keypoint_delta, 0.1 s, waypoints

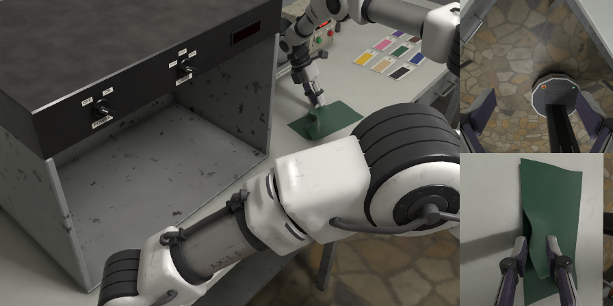R 295 907 1302, 44 87 -23, 55 -47 -69, 25. L -100 681 303, 0 100 0, -5 0 100, 96. Camera 1800, 1 66 75, 100 -1 0

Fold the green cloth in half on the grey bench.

R501469507488506506492506497 L501500499499499501499499501
